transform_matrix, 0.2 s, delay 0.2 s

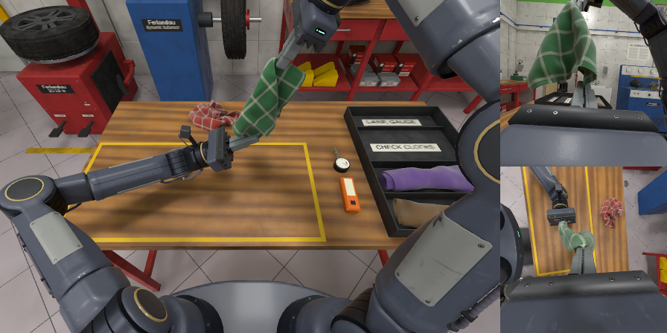R 503 -65 378, 19 39 -90, 98 -2 20, 2. L 466 -7 197, 6 -92 39, -100 -6 0, 2. Base. Head 0 52. Camera 48 1 617, 61 0 -79, 0 -100 0
right matrix: -0.065 0.980 0.189 0.503 0.919 -0.016 0.395 -0.065 0.390 0.199 -0.899 0.378; gripper: 0.002
left matrix: -0.028 -0.998 0.057 0.466 0.389 -0.064 -0.919 -0.007 0.921 -0.004 0.390 0.197; gripper: 0.002
base: 0.000 0.000 0.000
head: 0.001 0.909

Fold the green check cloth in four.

right matrix: -0.026 0.983 0.180 0.495 0.897 -0.057 0.438 -0.090 0.441 0.173 -0.881 0.368; gripper: 0.003
left matrix: -0.008 -0.999 0.031 0.473 0.173 -0.032 -0.984 0.026 0.985 -0.003 0.173 0.219; gripper: 0.000
